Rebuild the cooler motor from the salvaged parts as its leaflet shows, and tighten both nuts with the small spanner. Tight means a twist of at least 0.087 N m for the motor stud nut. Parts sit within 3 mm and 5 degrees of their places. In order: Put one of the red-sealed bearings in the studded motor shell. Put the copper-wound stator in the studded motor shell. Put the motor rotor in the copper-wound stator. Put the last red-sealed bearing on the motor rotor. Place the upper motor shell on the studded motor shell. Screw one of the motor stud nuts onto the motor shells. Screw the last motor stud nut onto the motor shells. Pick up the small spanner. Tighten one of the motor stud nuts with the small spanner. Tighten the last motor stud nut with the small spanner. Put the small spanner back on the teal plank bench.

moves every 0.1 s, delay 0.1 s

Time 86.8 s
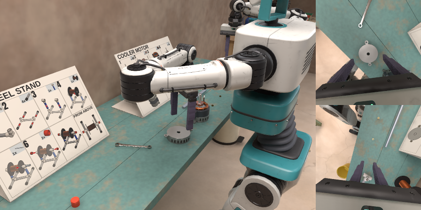C528 R595616601501600500408501539034e668566602 L523640482499600500458500591112e488573416

L494526498499500499500
L495532498e501512494
L497530498e502511498
L499523499e501509498
L500516500
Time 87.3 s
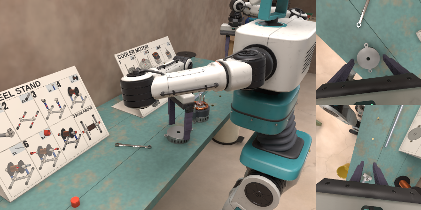C528 R595616602500600500408501539034e668566602 L521653482501600499458501591112e488578415

L500508500
L500502500
hold
L500500500501500500474
hold
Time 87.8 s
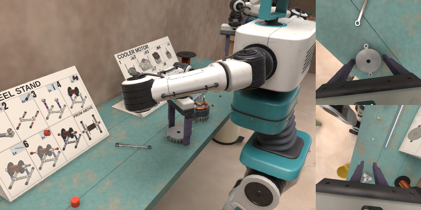C528 R595617601501600500408501539034e668565602 L521657482500600499458501591112e488580415

hold
hold
hold
hold
hold
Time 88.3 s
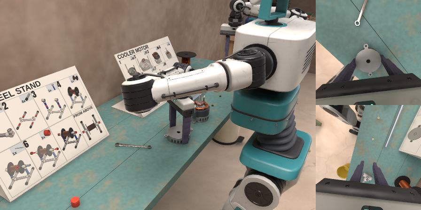C528 R595616601501600500408501539034e668565602 L521657482500600500458500591092e489580414

hold
L501487502499500500492
L502473506499498500500
L508463519500493500500
L514457530500489500500
L516454535500488500500
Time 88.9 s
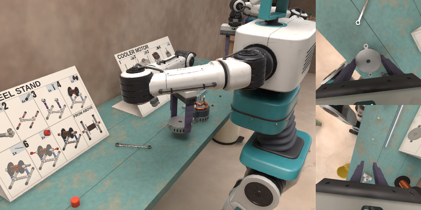C528 R595616601501600500408501539034e668565602 L524645487500600500452501588091e487576419

Re499500500 L517454536500487500500e498473549
L517455537500487500500
L517457537500487500500
L518465538500487500500
L519475540501487500500
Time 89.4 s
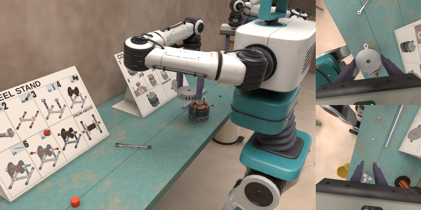C528 R595616602501600500408501539034e668566602 L533620507500600499432501573091e487563446

L520489543501487500500
L521502546501487500500
L522514547501487500500e521500544
L521520545501488500500e521504539
L516517536501491500500
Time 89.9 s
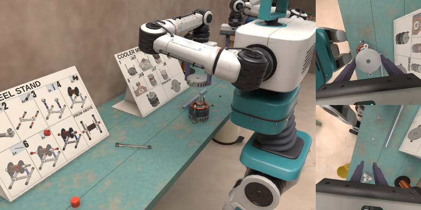C528 R595617602501600500408501539034e668566602 L545620531500600498416501554091e496558472

L511512525501494500500
L505507513
hold
L499500500501500500500
hold
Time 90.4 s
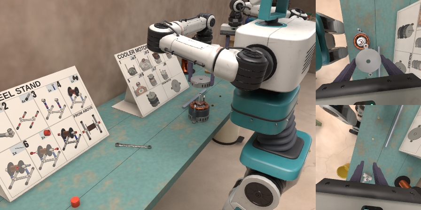C528 R595616601501600500408501539034e668566602 L549624540500600499412500547091e502560482

hold
hold
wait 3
L498499488
L497499476
L496499466
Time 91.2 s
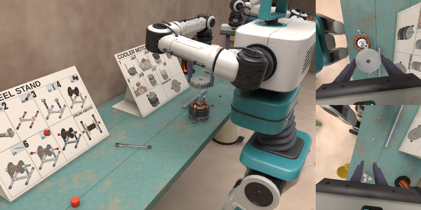C528 R595617602500600500408501539034e668566602 L548624537500600500412500547091e501560480

L495501463500499500500
L496508470
L498515481
L499519491
L500519497e498507498
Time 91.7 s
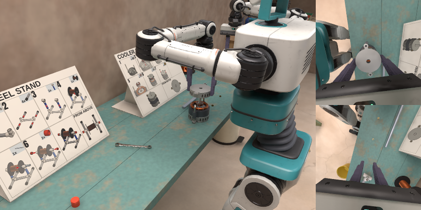C528 R595616601500600500408501539034e668566602 L546629522500600500411500546091e494562468

L500512499
hold
hold
hold
L500501501
L500504501
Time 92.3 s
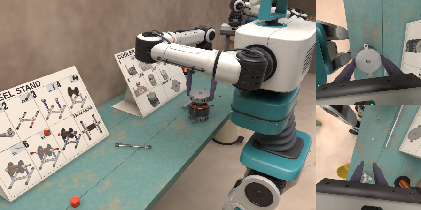C528 R595616602501600500408501539034e668566602 L546633522500600500411500546091e493564468

L501505501
L501505500
L500504500
L500504500
L500505500
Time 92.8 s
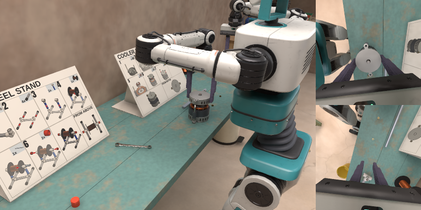C528 R595616601501600500408501539034e668566602 L546636522500600500411500546091e494566469

L500505500
L500504500
L500504500
L500505500
L500505500
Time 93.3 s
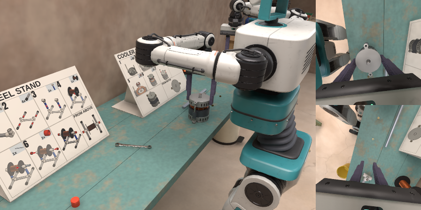C528 R595616601501600500408501539034e668566602 L546639522500600500411500546091e493567469

L500504500
L500504500
L500505500
L500505500
L500505500
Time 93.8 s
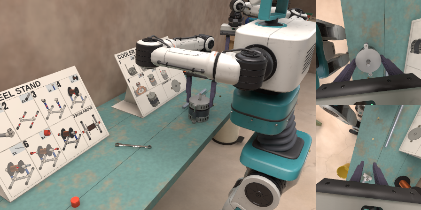C528 R595616601501600500408501539034e668566602 L546642522500600500411500546091e493569469

L500504500
L500502500
hold
hold
L500501500500500500517
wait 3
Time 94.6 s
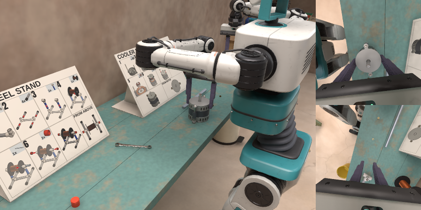C528 R595616601500600500408501539034e668566602 L546643522500600500411500547093e493570469

hold
hold
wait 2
R495506491500492500488 L500486500
R489512482500482500500 L500473500
R482518472500473500500 L497466497
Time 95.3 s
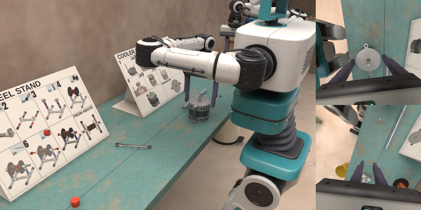C528 R594618599501600500405501531032e668566602 L546639522500600500411500546108e493569469

R478523465500466500500e477487509 L493466491
R476526460500461500500 L484473480
R475527459500460501500 L474482468
R475528458499460501500 L467489459e484496445
R475527459499459501500 L463493454e487497435
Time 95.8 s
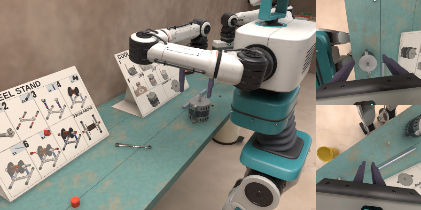C528 R582632579501600501406501465022e653560607 L538625511500600501411500547108e489562457

R474527459499459501500 L462494452
R474527459499460501500 L462494452
R476525460500462501500e440501496 L462495452
R478523464500465501500e446502493 L462495452
R482518472499473501500 L462494452
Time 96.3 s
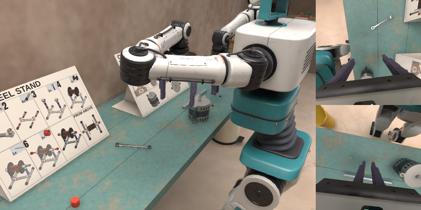C528 R569646557501600501456501410022e622558609 L517622486500600501412500547108e487563420

R489512481499482500500 L462494453
R494505491500491501500 L462494453
L462495452
R500500500 L463495453
L465495457
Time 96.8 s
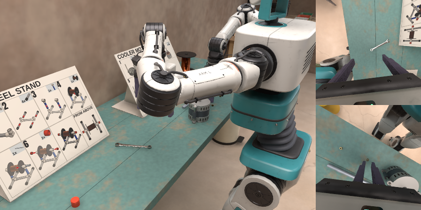C528 R564651550500600501478501403022e608560606 L494618457501600501412500547108e504568384

L472496467
L481497478
L490499488
L497500496
hold
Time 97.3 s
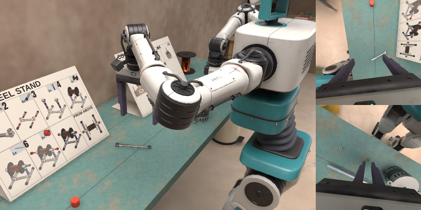C528 R564651550500600501477500403022e609560606 L486617446500600500412500547108e510568377

hold
hold
hold
R502505500500510499500
R504509500499520499500
R505510500499524500500
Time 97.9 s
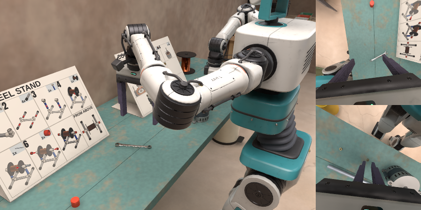C528 R564651550500600501472501404022e608560606 L486617446500600500412500547108e510568378

R505509500500523500500
R504511500500515500500
R502512499500506500500
R501508500
R500502500500500500486
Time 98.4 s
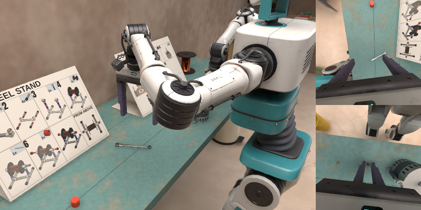C528 R567657550500600500443500418022e609565607 L486617446500600500411500547108e510568378

R500500500
hold
hold
hold
hold
R499489498500497500497
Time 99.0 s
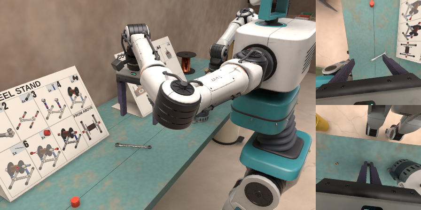C528 R567658550500600500443500418010e609565607 L486617446500600500411500547108e510568378

R498476494500493500505e498483498
R497465485500483500500e491476494
R495459475500473500500
R493457470500468500500
R491459469500466500500
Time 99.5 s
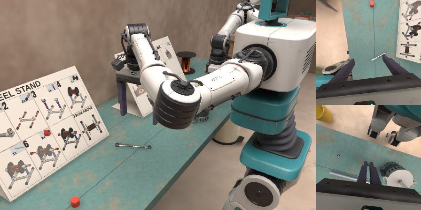C528 R565644544500600500465500406010e605556604 L486617446500600500411500547108e510568378

R488463466500466499500
R483468462500466499500e465482474
R477477459499466500500e462488470
R472486459499466500500e461496468
R466495463499468500500
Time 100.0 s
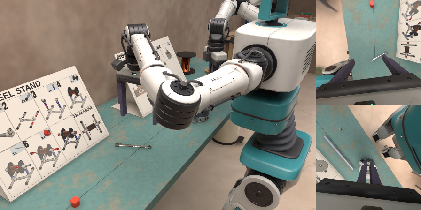C528 R557625524500600500528500404010e588546592 L486617446500600500411500547108e510568378

R462501470499470501500
R468503480499477501500
R477503489500485501500
R488502495500492502500
R496501499
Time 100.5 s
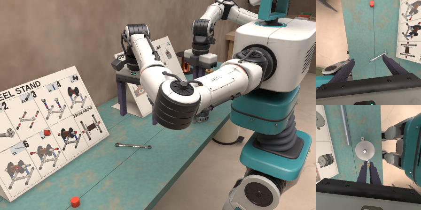C528 R540625510501600500571499429010e572550577 L486617446500600500412500547108e510569378

hold
hold
hold
hold
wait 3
R500510500500507499500
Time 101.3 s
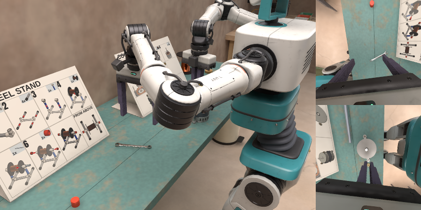C528 R540625510500600500571500430010e572550577 L486617446500600500411500547108e510569378

R500520500500512499500
R500523500500508500500
R500520500
R500513500
R500507500
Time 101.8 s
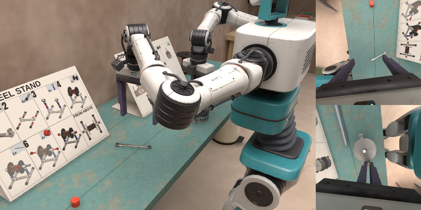C528 R540634510501600500563500422010e571554577 L486617446500600500411500547108e510569378

R500505500
R500504500
R500502500
hold
hold
R500501500500518500500e500495498
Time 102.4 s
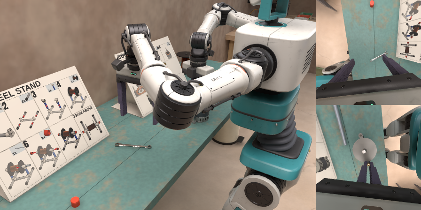C528 R540636510500600500563500423009e570556577 L486617446500600500411500547108e510568378

R500501500500536500500
R500501500500547500500
R500501500500553500500
R500501500500555500500e501489497
R500501500500555500500
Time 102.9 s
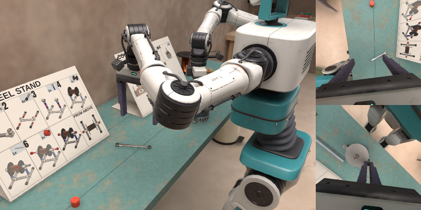C528 R540636510500600500492500400009e571553576 L486617446500600500411500547108e510568378

R500501500500555500500
R500501500500555500500
R500501500500555500500
R500501500500555500500e501489496
R500501500500556500500
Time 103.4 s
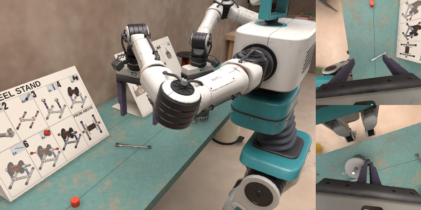C528 R540636510500600500410500457009e571548575 L486617446500600500411500547108e510568378

R500501500500556500507
R500501500500555500500e502488495
R500501500500555500500
R500501500500555500500
R500501500500555500500
